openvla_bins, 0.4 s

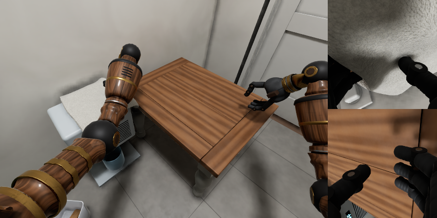R 372 -44 698, -38 26 89, 55 84 -1, 29, tips 0 -24 145, 23 23 146, 0 22 146, -23 23 146. L -235 -90 800, -46 52 72, -85 -3 -52, 42, tips 0 29 143, 23 -34 146, 0 -30 146, -23 -28 145. Head 3 46. Camera 1016, 0 -70 -72

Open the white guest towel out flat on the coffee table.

128 128 128 128 128 128 60 128 128 128 128 128 128 128 128 128 128 128 128 128 128 128 128 128 128 79 128 136 130 128 127 129 128 128 129 128 128 130 128 128
